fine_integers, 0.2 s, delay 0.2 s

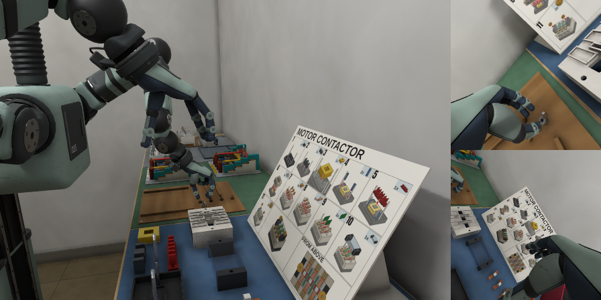R 369 -295 304, -1 0 -100, 95 30 -1, 81, tips 13 -10 103, 18 89 104, 3 90 105, -11 90 102. L 436 101 44, 0 1 -100, -98 -18 0, 18, tips 12 -24 105, 20 -55 106, 5 -55 105, -8 -34 55. Base. Camera 367 -780 394, 16 96 -23, 98 -17 -4
36903,-29546,30352,-18550,-25278,30,8060,1253,-1037,10328,1775,8899,10427,330,8962,10528,-1055,8990,10218,43591,10109,4386,-24086,20132,116,1834,1197,-2410,10455,2004,-5520,10580,495,-5489,10514,-801,-3385,5509,0,0,0

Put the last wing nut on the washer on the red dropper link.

36847,-29545,30370,-18560,-25291,22,8060,1251,-1033,10330,1776,8897,10428,329,8961,10529,-1056,8988,10219,43544,10192,4236,-24079,20194,63,1866,1211,-2350,10456,2006,-5513,10581,497,-5529,10510,-800,-3385,5519,-1,1,-2
